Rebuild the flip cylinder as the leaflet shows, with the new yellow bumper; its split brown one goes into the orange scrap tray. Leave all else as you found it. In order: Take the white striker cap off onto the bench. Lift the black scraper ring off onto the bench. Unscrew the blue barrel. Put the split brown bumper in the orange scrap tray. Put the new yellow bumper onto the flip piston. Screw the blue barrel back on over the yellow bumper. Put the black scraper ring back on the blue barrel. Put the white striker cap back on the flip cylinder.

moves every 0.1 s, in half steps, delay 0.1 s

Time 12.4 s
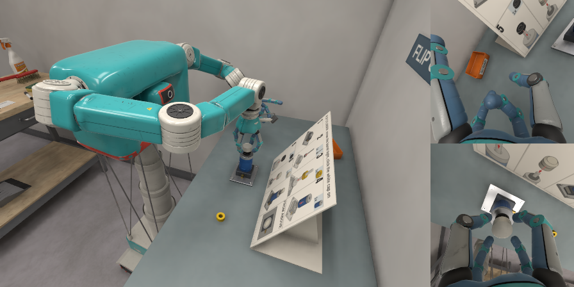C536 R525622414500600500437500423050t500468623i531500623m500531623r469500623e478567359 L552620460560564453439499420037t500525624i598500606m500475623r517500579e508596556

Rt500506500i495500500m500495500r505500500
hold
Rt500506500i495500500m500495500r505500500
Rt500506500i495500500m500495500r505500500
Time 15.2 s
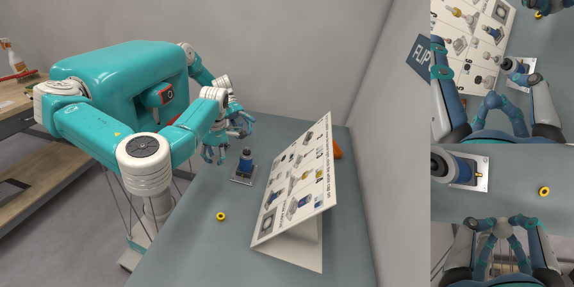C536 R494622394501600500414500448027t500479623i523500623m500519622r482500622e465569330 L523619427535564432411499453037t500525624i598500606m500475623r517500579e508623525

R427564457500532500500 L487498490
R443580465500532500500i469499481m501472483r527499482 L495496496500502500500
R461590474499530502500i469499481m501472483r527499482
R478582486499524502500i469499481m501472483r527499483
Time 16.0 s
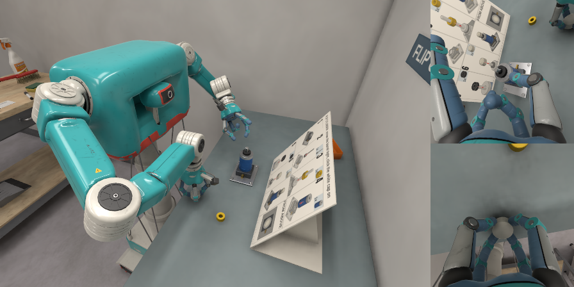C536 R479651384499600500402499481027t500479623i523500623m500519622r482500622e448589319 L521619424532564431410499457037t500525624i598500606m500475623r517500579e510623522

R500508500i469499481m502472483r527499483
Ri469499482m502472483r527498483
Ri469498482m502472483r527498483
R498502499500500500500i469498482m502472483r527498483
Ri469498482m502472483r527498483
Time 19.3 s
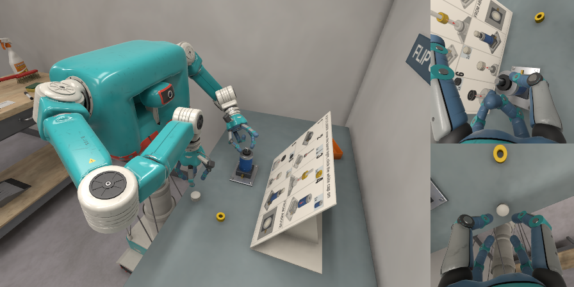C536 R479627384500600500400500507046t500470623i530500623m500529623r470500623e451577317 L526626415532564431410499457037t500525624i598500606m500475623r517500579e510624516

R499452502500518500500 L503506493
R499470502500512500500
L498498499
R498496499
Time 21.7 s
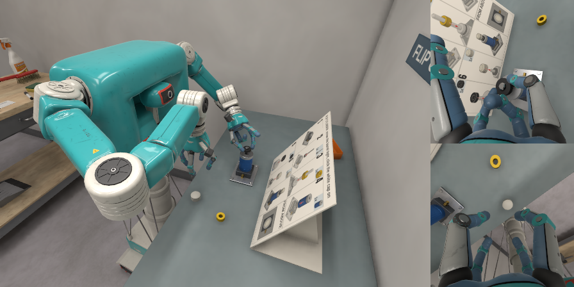C536 R485619388500600500405500533061t500463623i537500623m500537623r463500623e457573322 L527621414533564431410499457025t500520624i598500606m500481626r517500579e513622514

R547486531501538498500 L504448511e520484489
R547488531501538498500 L511454524500498500500
R547488531501538498500 L529472554
R547486531500538500500 L545494578500496500500
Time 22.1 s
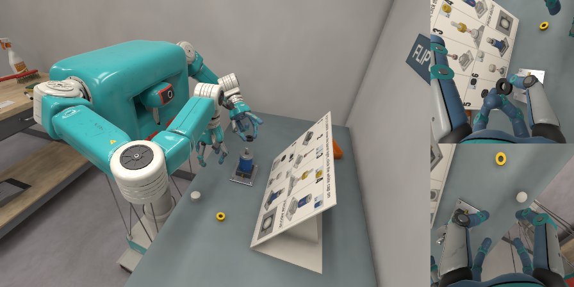C536 R496617395500600500419500558062t500463623i538500623m500538623r462500623e464572330 L530613420533564431410499456025t500520625i598500606m500481626r517500579e516618517

R547486533500538500500 L549514587500494500500
R547486533501538498500 L549528587500494500500e456494601
R547486531501536498500 L547542582500494500500
R547488531500536500500 L543554576
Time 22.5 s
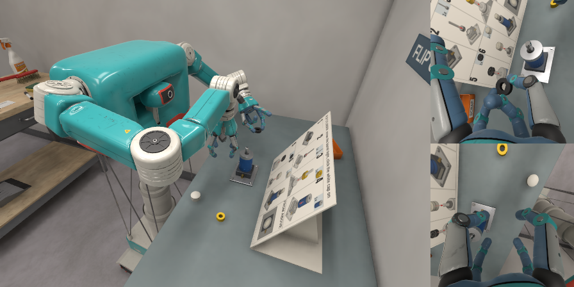C536 R506614402500600500439500579062t500463623i538500623m500538623r462500623e470570340 L542619439536564433412498452025t500520625i598500606m500481626r517500579e508616538

R547488531500538500500 L540566570498494499500
R546486531501538498500 L536576562498494499500
R544486530501538498500 L529584548501496498500
R545490528501538498500 L522590536501496498500
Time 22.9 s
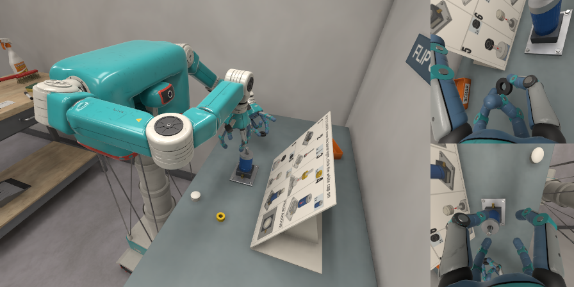C536 R517612409500600500464500593062t500463623i538500623m500538623r462500623e475568350 L550636452538564434414499449025t500520625i598500606m500481626r517500579e496615550

R541500526500538500500 L512582523
R532508521500536500500 L504568511
R524522515501538498500 L501548503
R515534511501538498500 L498528499
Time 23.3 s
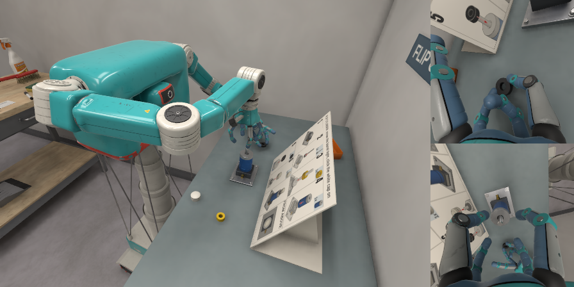C536 R525615414500600500492500600062t500463623i538500623m500538623r462500623e478568358 L551651455539564434415499448025t500520625i598500606m500481626r517500579e491618551

R507544505500538500500 L498514499
R501550503500536500500 L499506502
R498552499500530500500
R498550499499524497500
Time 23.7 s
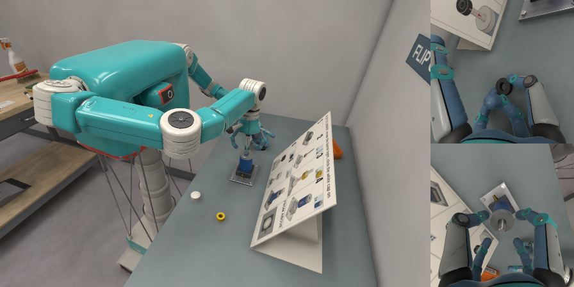C536 R526626414499600500519500598062t500463623i538500623m500538623r462500623e477574360 L551654455539564434415499448025t500520625i598500606m500481626r517500579e490619551

R500544500499514497500
R499538502500506500500
R497522501
R498508499
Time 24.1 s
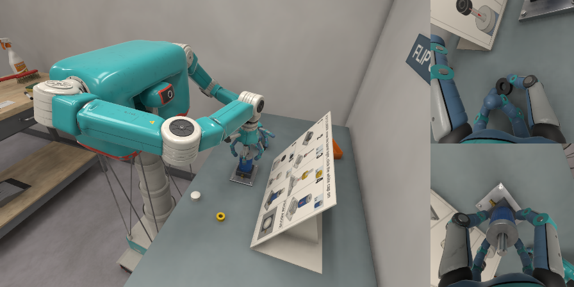C536 R525634414500600500526500597062t500463623i538500623m500538623r462500623e476578361 L551654455539564434415499448025t500520625i598500606m500481626r517500579e490619551

hold
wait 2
Lt500510499m500494500
Lt500507497m500493500
Lt500507497
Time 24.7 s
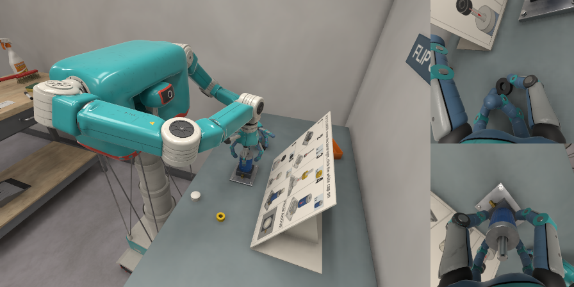C536 R526634414500600500525500597062t500463623i538500623m500538623r462500623e476579361 L551654455539564434415499448031t500524624i598500606m500480625r517500579e490619551

Lt500505500m500492501
Lt500502502m500495501
Lt500500502m500498502
Lm500503501
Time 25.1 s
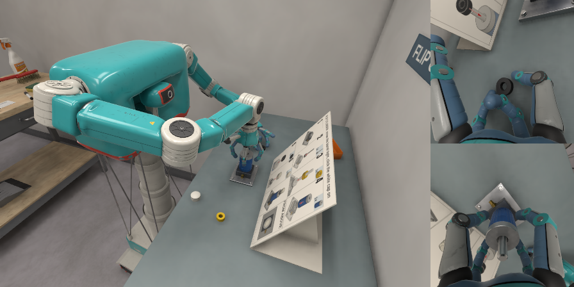C536 R525634414500600500525500597062t500463623i538500623m500538623r462500623e476579361 L551653455539564434415499448042t500529624i598500606m500474626r517500579e490619551

Lm500506501
Lm500507500
Lm500509498
Lm500509497
Lm500504498
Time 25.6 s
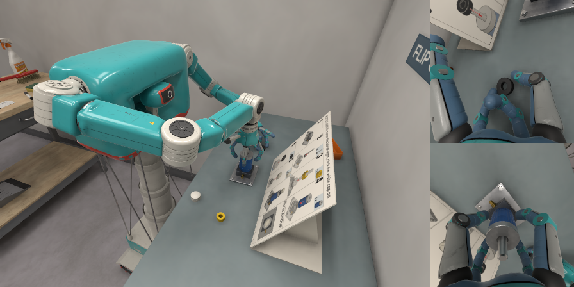C536 R526634414500600500525500597062t500463623i538500623m500538623r462500623e476579361 L551654455540564434415499448034t500528624i598500606m500481626r517500579e490619551

L498498499m500498499
Lm500494499
Rt500504500i496500500m500495500r505500500 Lm500495500
Rt500505500i495500500 Lt500499500m500493501
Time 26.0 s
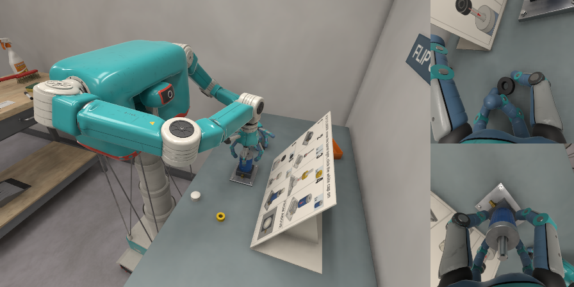C536 R526634414500600500525500597062t500463623i538500623m500538623r463500623e476579361 L551654455539564434415499448034t500528624i598500606m500481624r517500579e490619551

Rt500505500m500494500r505500500 Lt500498500m500496500
Rt500505500i495500500m500494500r505500500
Rt500505500i495500500m500494500r505500500 Lm500498499
Rt500505500i495500500m500499500r506500500 Lt500499499
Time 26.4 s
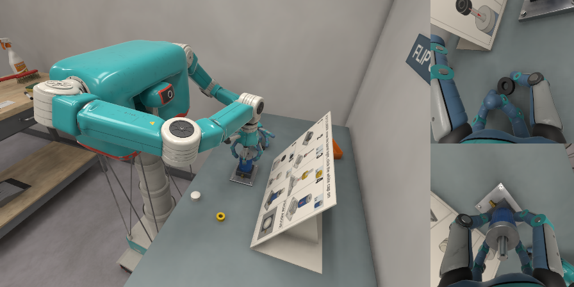C536 R526634414500600500525500597049t500469623i532500623m500532624r468500623e476579361 L551654455539564434415499448037t500526624i598500606m500476624r517500579e490619551

Rt500505500i495500500r500500499
Rt500499500i495500500m500500499r500500499
Rt500503499i495500499m500492498r508500498 Lt500499500
Rt500511496i486500495m500481494r519500494
